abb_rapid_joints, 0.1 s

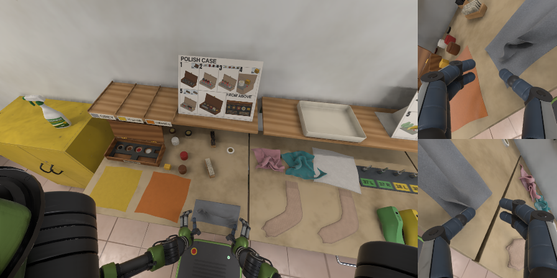R joints -62 -37 94 -25 -27 104, 280 -121 857, 87 0 -49, 40 -57 72, 37, tips 0 -28 145, 12 26 146, -12 27 146. L joints -57 -38 95 -20 -26 96, 281 131 858, 87 1 -49, -40 -57 -72, 37, tips 0 27 145, 12 -27 146, -12 -27 146. Torso joints 814. Base. Camera 104 11 1811, 59 9 -80, 14 -99 0
T_ROB_R: MoveAbsJ [-61.7,-37.3,94.3,-24.7,-27.3,104.1], vmax, fine, tool0;
T_ROB_R: g_MoveTo 37.2;
T_ROB_R: Set_thumb [0.0,-27.7,145.3];
T_ROB_R: Set_index [11.5,26.5,146.4];
T_ROB_R: Set_middle [-11.5,26.7,146.3];
T_ROB_L: MoveAbsJ [-56.8,-38.3,94.8,-19.9,-25.5,95.6], vmax, fine, tool0;
T_ROB_L: g_MoveTo 36.7;
T_ROB_L: Set_thumb [0.0,27.3,145.2];
T_ROB_L: Set_index [11.5,-26.6,146.5];
T_ROB_L: Set_middle [-11.5,-26.5,146.4];
Set_torso [814.3];
Set_base [0.0,0.0,0.0];

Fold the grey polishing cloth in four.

T_ROB_R: MoveAbsJ [-53.7,-39.9,100.6,-6.8,-30.7,82.8], vmax, fine, tool0;
T_ROB_R: g_MoveTo 37.7;
T_ROB_R: Set_thumb [0.0,-28.8,145.9];
T_ROB_R: Set_index [11.5,27.3,146.1];
T_ROB_R: Set_middle [-11.5,27.5,146.6];
T_ROB_L: MoveAbsJ [-45.8,-40.9,101.1,1.5,-30.3,68.6], vmax, fine, tool0;
T_ROB_L: g_MoveTo 36.5;
T_ROB_L: Set_thumb [0.0,27.1,145.2];
T_ROB_L: Set_index [11.5,-27.1,146.5];
T_ROB_L: Set_middle [-11.5,-27.1,146.4];
Set_base [0.0,-0.1,0.0];
